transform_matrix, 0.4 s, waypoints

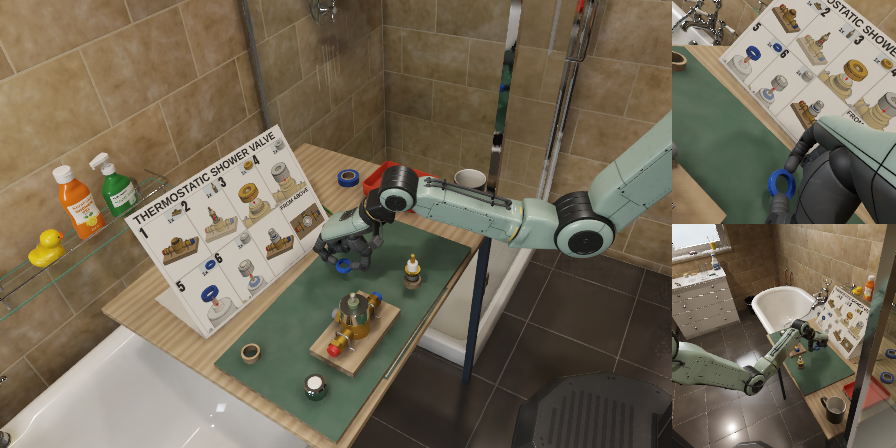R 727 151 866, 0 0 -100, 100 0 0, 17, tips 23 31 129, 23 80 130, 8 55 76, -13 52 68. Camera 342 872 1691, 36 -67 -65, -91 -41 -9
matrix: -0.002 1.000 -0.004 0.727 1.000 0.002 -0.001 0.151 -0.001 -0.004 -1.000 0.866; gripper: 0.017; thumb: 0.023 0.031 0.129; index: 0.023 0.080 0.130; middle: 0.008 0.055 0.076; ring: -0.013 0.052 0.068

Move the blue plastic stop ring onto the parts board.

matrix: -0.001 1.000 0.002 0.727 1.000 0.001 0.000 0.151 0.000 0.002 -1.000 0.843; gripper: 0.002; thumb: 0.023 0.036 0.128; index: 0.024 0.075 0.129; middle: 0.008 0.054 0.076
